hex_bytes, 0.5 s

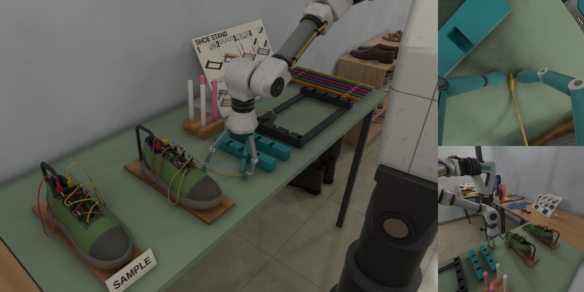R 64 605 800, 0 100 0, -40 0 -92, 79, tips 0 -15 199, 13 8 199, -93 53 196. Camera 1419, 0 54 84, 100 -1 0

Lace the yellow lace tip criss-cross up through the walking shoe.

77D84A7F87F68067588C7800800800800800800800800800
